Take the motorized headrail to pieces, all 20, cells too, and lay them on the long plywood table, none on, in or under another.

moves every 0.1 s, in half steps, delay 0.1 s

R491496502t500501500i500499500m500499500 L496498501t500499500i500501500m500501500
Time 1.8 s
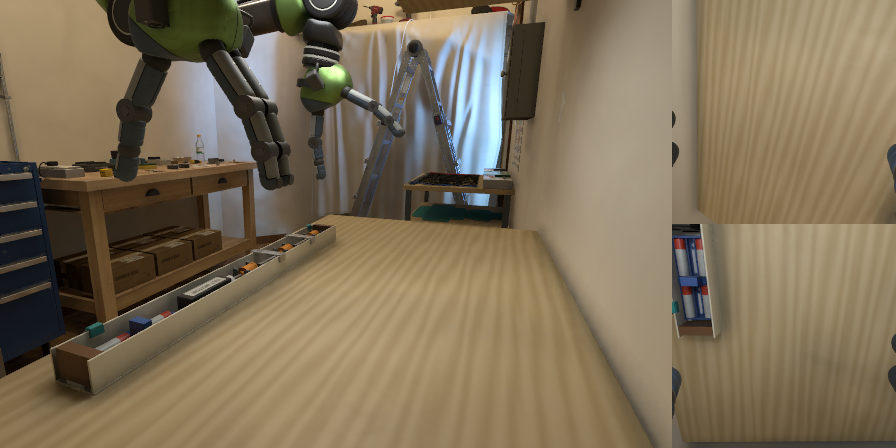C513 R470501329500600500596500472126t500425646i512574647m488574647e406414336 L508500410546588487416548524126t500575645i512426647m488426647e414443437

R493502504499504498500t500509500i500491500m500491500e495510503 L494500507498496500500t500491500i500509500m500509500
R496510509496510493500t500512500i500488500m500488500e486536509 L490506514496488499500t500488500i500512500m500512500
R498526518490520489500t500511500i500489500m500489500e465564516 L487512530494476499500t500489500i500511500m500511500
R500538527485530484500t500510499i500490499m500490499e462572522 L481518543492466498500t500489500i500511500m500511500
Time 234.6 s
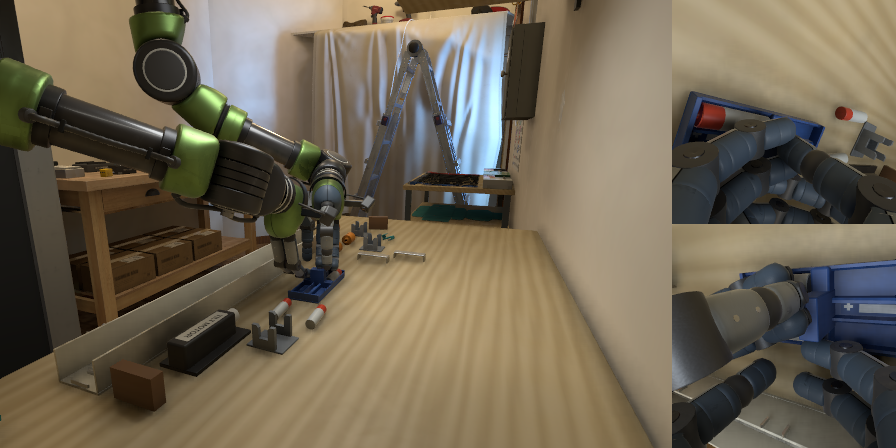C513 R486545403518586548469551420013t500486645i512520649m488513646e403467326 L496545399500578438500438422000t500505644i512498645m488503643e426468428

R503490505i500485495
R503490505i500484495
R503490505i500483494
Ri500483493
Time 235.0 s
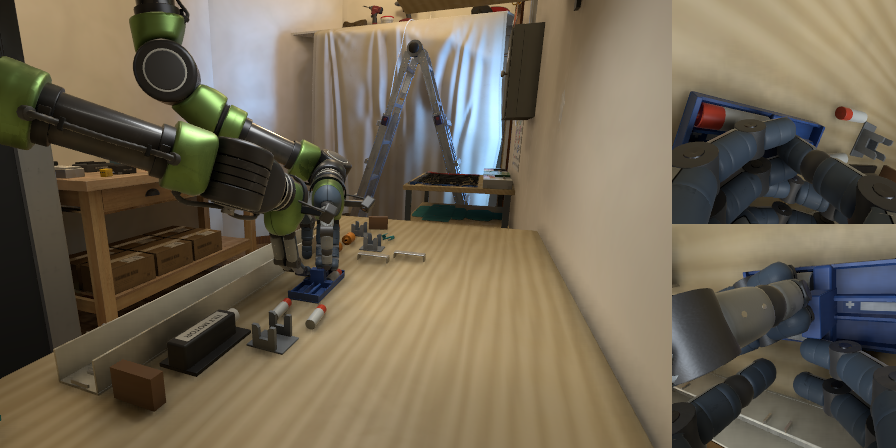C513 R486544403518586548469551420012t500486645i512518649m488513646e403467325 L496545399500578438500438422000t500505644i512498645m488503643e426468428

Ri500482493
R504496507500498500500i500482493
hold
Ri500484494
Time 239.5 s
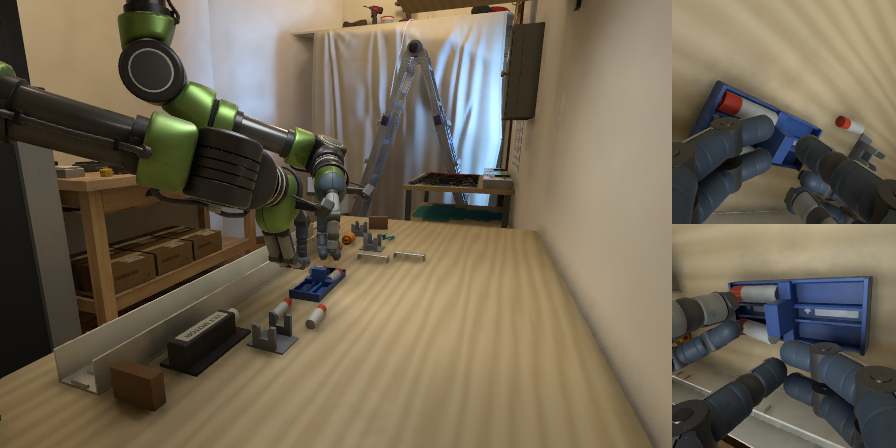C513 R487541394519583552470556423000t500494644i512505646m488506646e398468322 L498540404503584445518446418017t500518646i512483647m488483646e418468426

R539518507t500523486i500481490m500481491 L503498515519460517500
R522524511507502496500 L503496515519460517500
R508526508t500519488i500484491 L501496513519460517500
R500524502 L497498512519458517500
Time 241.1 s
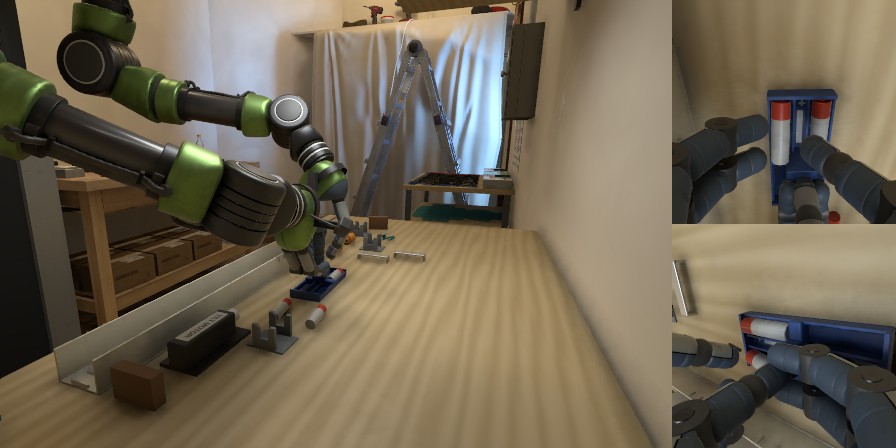C513 R492545395523578558472562427000t500496644i512499644m488499644e406467325 L493543409497599487591498459020t500519646i512482647m488482647e396465429

Ri500497499
Rt500510496m500497499 L498500500
Rt500511495i500496498m500496498
hold
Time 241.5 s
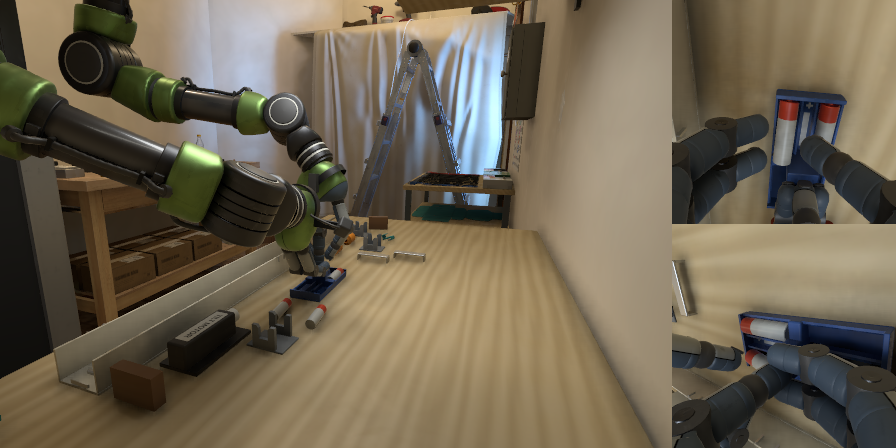C513 R492545395523578558472562427000t500496643i512499644m488499643e406467325 L492543409496599489593500464020t500519646i512482647m488482647e396464430

Rt500512494i500495498m500495498
Rt500511495i500496498m500496498
Rt500507497i500499500m500499500 L498506493
Rt500503499i500502501m500502501 L494514484498498501500
Rt500502499i500503501m500503501 L492524482
Rt500503499i500502501m500502501 L494530484
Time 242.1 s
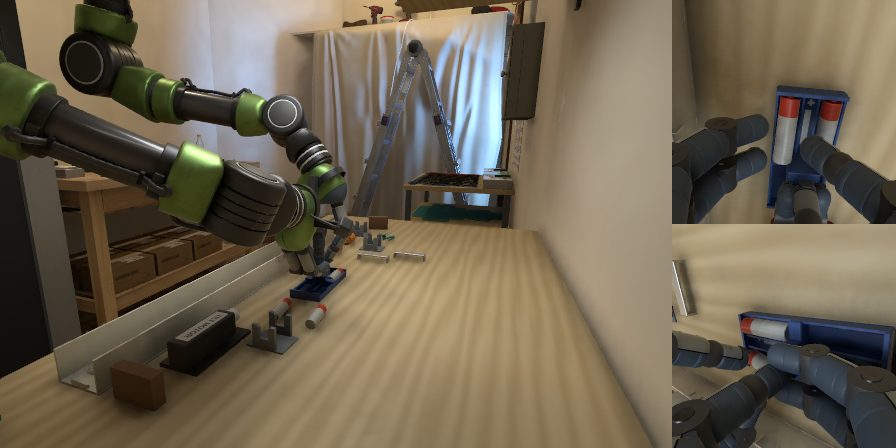C513 R492545395523578558472562427000t500496644i512499644m488499643e406467325 L492545407495599488594500465020t500519646i512482647m488482647e396464430

Rt500505499i500501501m500501501 L496530491
Rt500506498i500500501 L497526495
Rt500507497i500500501m500500501 L499516498
Ri500499500m500499500
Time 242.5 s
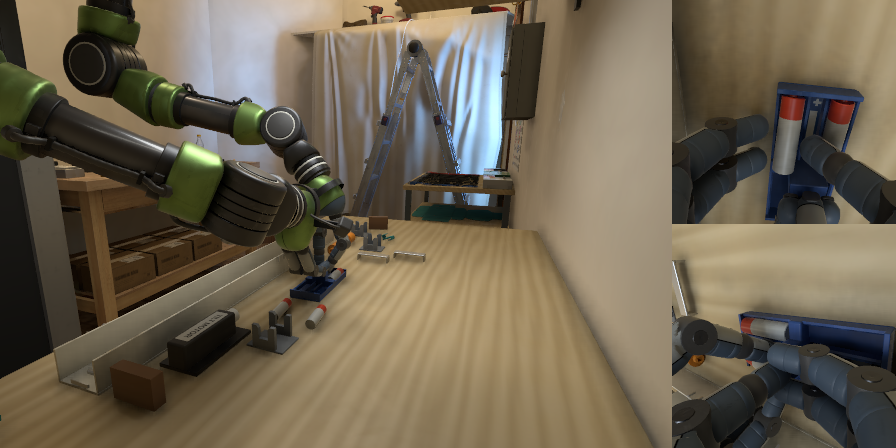C513 R492545395523578558472562427000t500496644i512499644m488499644e406467325 L491549406495599488594500465020t500519646i512482647m488482647e397465431

Rt500508496i500499499
Rt500509496i500498499m500498499 L500502500
Lt500501500
Rt500510496i500497499m500497499
Rt500511495i500496498 Lt500496500i500505500m500505500
Rm500496498
Rt500507497i500499500m500499500 Li500505500m500505500
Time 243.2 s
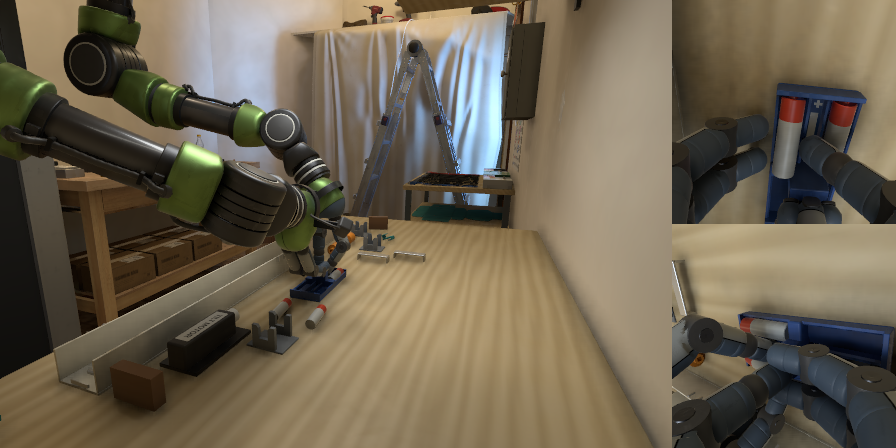C513 R492545395523578558472562427000t500497643i512499643m488499643e406467325 L491550405495599488594500465016t500517645i512484647m488484647e397465431

Rt500503499i500502501m500502501 Lt500501500i500505500m500505500
Rt500502500i500503502m500503502 Li500506500m500501500
Rt500503499 Lt500496499i500503499m500503499
Rt500504499i500502501m500502501 Lt500489496i500505497m500505497
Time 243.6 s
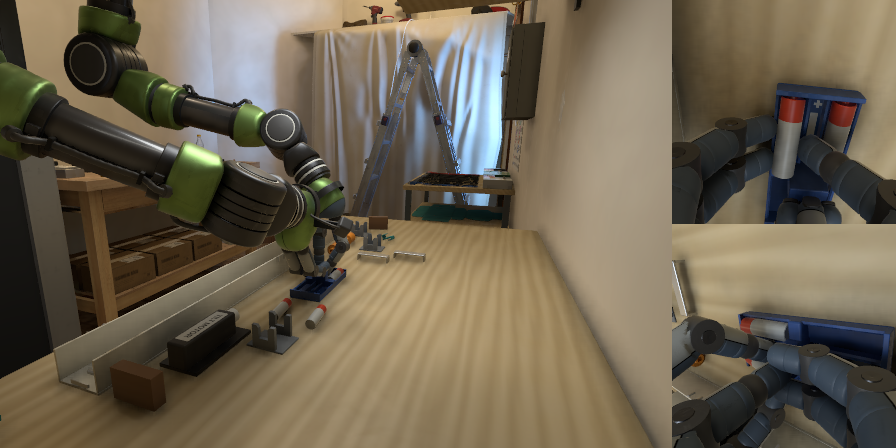C513 R492545395523578558472562427000t500495644i512499644m488499643e406467325 L491550405495599488594500465013t500517646i512488647m488487647e397465431

Rt500505498i500501501m500501501 Lt500491497i500503498m500504498
Rt500506497i500501500 L500498500t500491497i500505498m500505498
Rt500507497i500499500m500500501 L500494500i500506498m500507498
Rt500508497m500499500 L500488500t500491497i500507497
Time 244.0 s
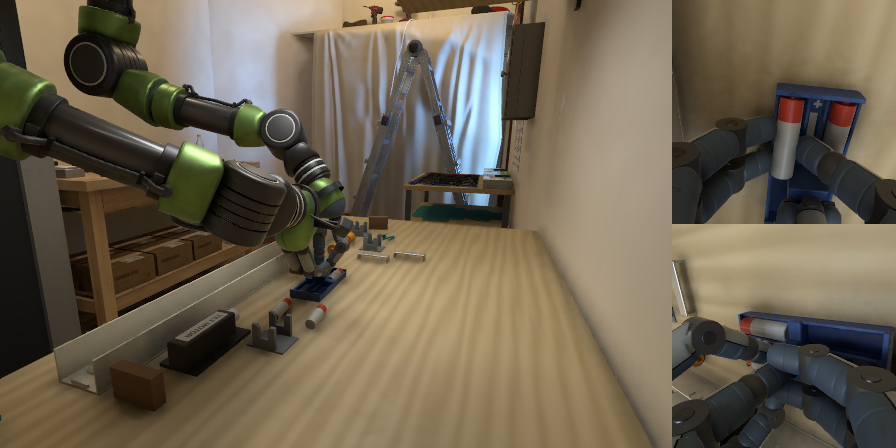C513 R492545395523578558472562427000t500496644i512499643m488499643e406467325 L491549405495599488594500465010t500514645i512488647m488487646e397465431

Rt500508497 L500482500t500491497i500508497m500509497
Rt500509496i500498499m500498499 L500474500t500490496
R498510501t500507497i500499500m500499500 L500464500
Rt500503499i500503501m500503501 L498462500t500488495i500509496m500510496
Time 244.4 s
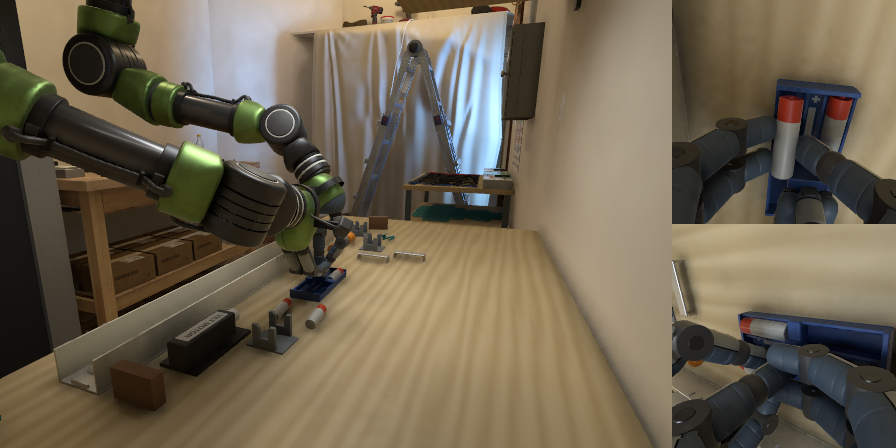C513 R492545395523578558472562427000t500496644i512499643m488499643e406467325 L491546405495599488594500465009t500514645i512488646m488488647e396464431

L500472502
L498486501
Ri500502501m500502501
Rt500505498i500501501m500501501
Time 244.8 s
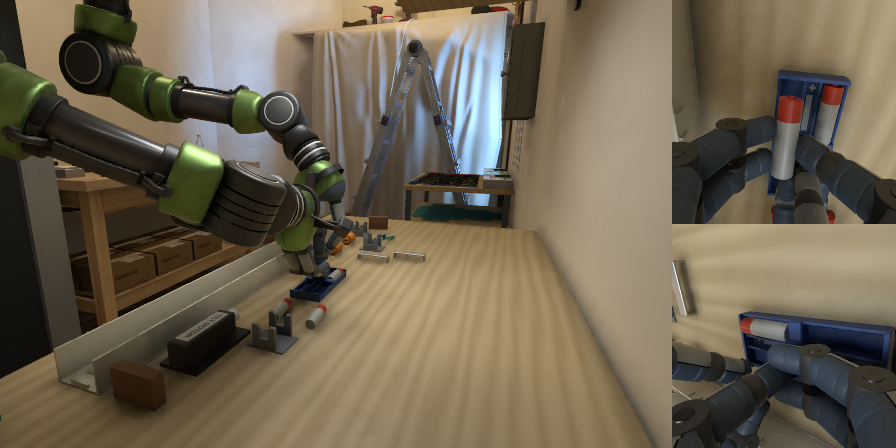C513 R492545395523578558472562427000t500496644i512499644m488499643e406467325 L491542405495599488594500465009t500514645i512488646m488488646e395464431

Rt500506498i500500501
Rm500500501
Rt500504499i500502502m500502502
Rt500503499 L502500500
hold
Rt500504498i500502501m500502501
Rt500505498i500501501m500501501
Rt500506497
